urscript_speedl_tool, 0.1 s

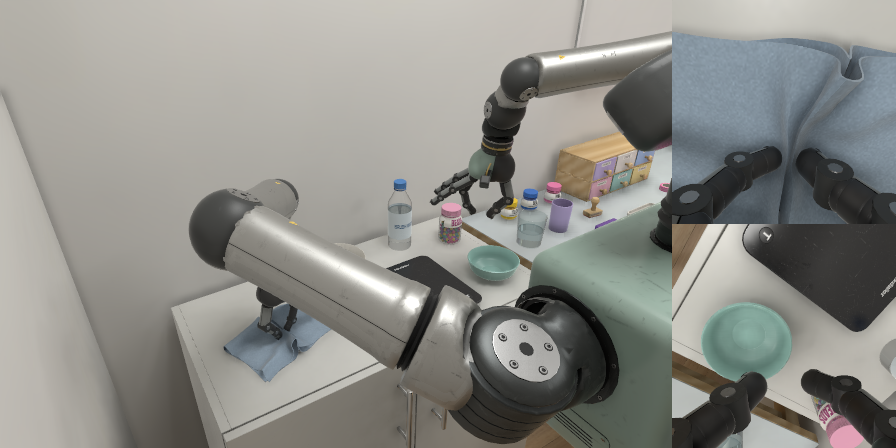R 293 516 960, -7 99 12, -93 -11 34, 21, tips 0 -20 145, 23 102 129, 0 19 146, -23 102 129. L -149 692 802, 1 100 1, -65 1 -76, 8, tips 0 17 144, 23 -103 129, 0 -9 147, -23 -102 129. Camera 1510, -3 49 87, 100 5 0

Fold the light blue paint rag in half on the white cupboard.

speedl(in_tool([0.000, 0.000, 0.000, 0.00, 0.00, 0.00]), a=5) # right
rq_move(213) # right
set_thumb([0.000, 0.000, 0.000]) # right
set_index([0.000, 0.000, 0.000]) # right
set_middle([0.000, 0.000, 0.000]) # right
set_ring([0.000, 0.000, 0.000]) # right
speedl(in_tool([0.002, -0.007, -0.018, 0.00, 0.00, 0.00]), a=5) # left
rq_move(255) # left
set_thumb([0.000, 0.000, 0.000]) # left
set_index([0.000, 0.000, 0.000]) # left
set_middle([0.000, -0.031, 0.003]) # left
set_ring([0.000, 0.000, 0.000]) # left
